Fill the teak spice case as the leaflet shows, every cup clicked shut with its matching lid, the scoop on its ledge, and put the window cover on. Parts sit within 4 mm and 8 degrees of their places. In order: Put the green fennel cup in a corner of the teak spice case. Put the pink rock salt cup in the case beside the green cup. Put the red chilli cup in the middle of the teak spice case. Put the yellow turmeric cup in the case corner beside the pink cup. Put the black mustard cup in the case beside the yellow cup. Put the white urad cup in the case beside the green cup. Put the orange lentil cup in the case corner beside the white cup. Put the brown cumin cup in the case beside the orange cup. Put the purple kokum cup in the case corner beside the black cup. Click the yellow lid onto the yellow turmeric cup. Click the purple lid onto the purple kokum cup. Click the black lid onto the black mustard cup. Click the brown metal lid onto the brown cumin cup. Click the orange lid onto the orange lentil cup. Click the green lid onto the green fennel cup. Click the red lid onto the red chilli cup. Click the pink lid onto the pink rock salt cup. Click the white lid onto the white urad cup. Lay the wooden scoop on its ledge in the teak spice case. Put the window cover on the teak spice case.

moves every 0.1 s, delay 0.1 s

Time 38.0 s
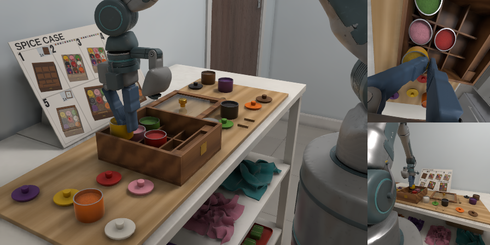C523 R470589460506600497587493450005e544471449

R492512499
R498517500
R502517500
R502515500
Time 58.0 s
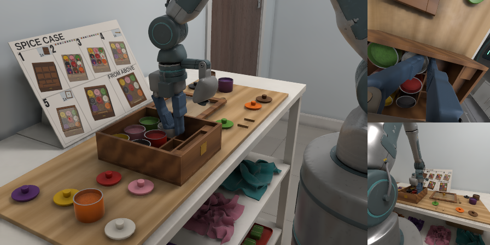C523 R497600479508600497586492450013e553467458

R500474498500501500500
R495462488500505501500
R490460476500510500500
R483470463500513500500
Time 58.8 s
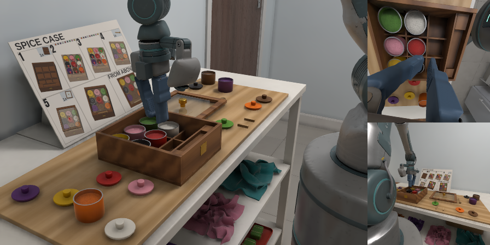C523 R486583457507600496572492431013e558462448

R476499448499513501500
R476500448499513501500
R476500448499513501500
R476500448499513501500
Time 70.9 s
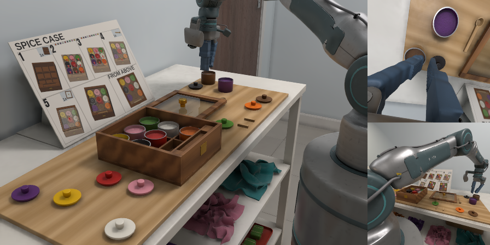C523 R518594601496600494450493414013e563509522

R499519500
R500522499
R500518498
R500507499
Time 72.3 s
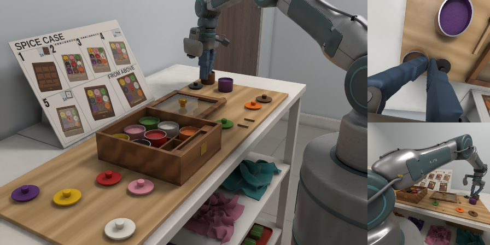C523 R518602602496600494450493414005e562513523

R493464461
R491475449502500499500
R491487444501500499500
R490492443501500499500
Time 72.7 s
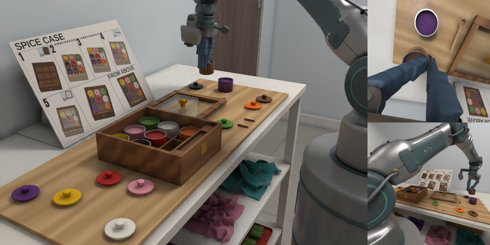C523 R515589588497600496450495413005e562494512

R489494443501500499500
R489494443501500499500
R488494442
R488495443501500499500
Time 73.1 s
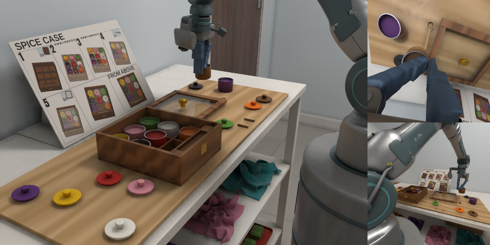C523 R511587565498600499450498413005e563479496

R489495443
R490495443501500499500
R490494443501500499500
R490494443
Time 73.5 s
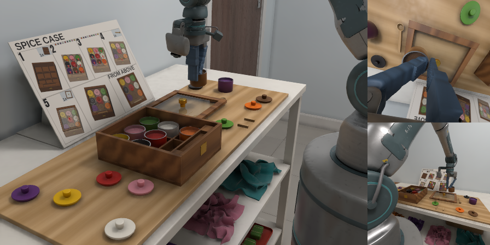C523 R507585542500600501450501413005e563470482

R490494443501499499500
R490495443
R489495443501500499500
R489495443
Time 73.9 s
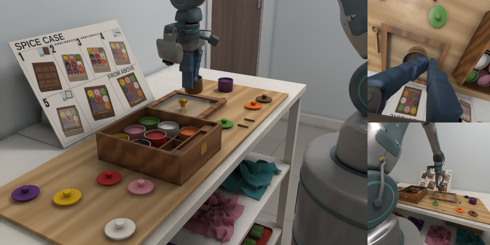C523 R503584521501600503451503413005e564464469

R489494443501500499500
R490494443
R490495443501500499500
R490495444
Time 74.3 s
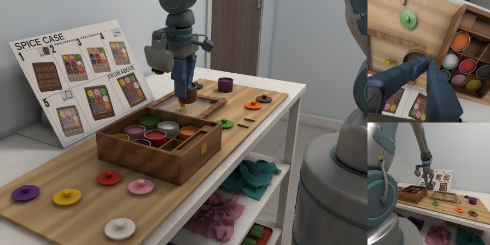C523 R499582498502600506450506413005e566461458

R490495444500500499500
R490495444500500499500
R490501445501500499500
R490510448
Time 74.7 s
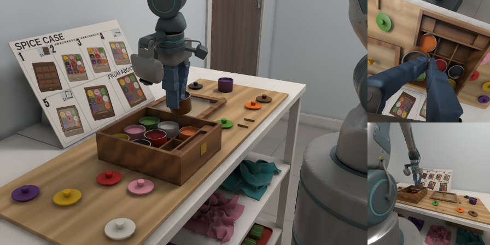C523 R494580472504600508450509414005e566459449

R492517459500500500500
R496519476500500500500
R499516491
R501510498
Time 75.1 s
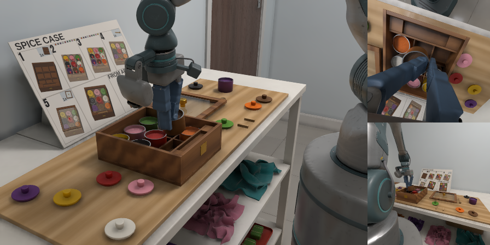C523 R491585455505599510451511414005e561461443

R501503499
R501500499
R501499500
hold
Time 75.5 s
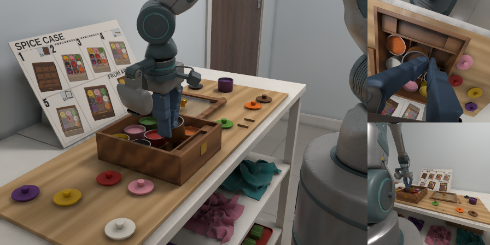C523 R491589454505599509450510414005e559462443

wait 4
R502499501
R502499502
hold
hold
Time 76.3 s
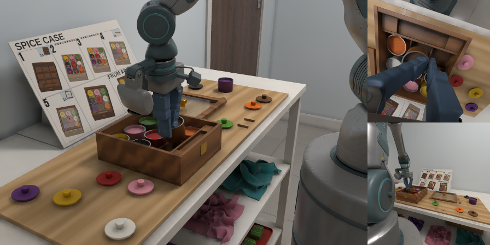C523 R491589455505599509450510414005e559462443

hold
R506501499498500499500
R509504498496500499500
R509508500497500499500
R506511502
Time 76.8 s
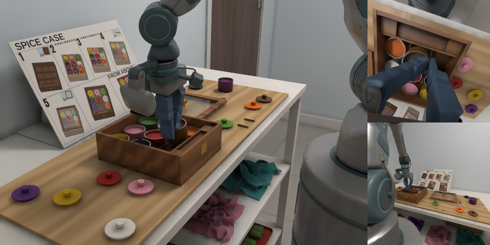C523 R492591454506600507451508413005e559462444

R503511500
R501508497
R500505496
R500505496499500500500
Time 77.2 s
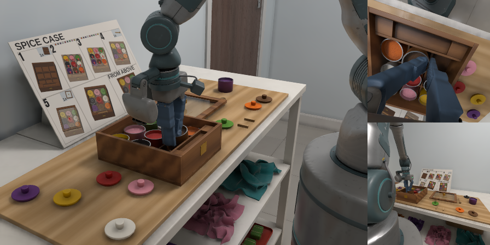C523 R493595454506600506451508413005e556463444

R501507498497501501500
R502508501494501503500
R503508503490501505500
R503507503488500507514
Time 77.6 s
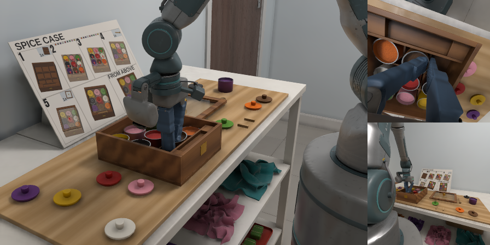C523 R493598454504600502451504413005e555464445

R502504502491500505507
R502500501
hold
hold
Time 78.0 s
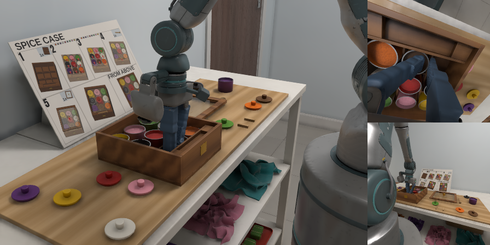C523 R493600455498599490451490413012e556464449

hold
R502487500500501500500
R502474502500502500500
R505461513500506501500
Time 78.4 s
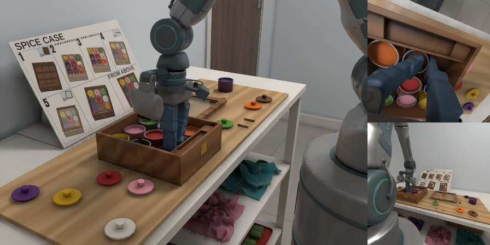C523 R493597455498599490450490414013e557463449

R509459527501510500500
R513469541501513500500
R515484550500513499500
R516495556500513499500
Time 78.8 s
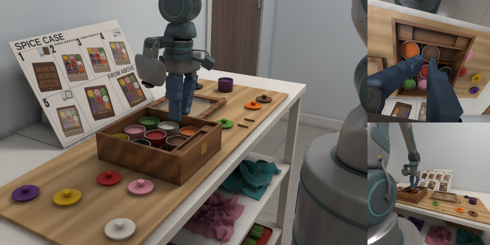C523 R497584467495600491438490422013e568458450

R516498557501513500500
R518499557502514500500
R518499557502514499500
R518500557501513499500
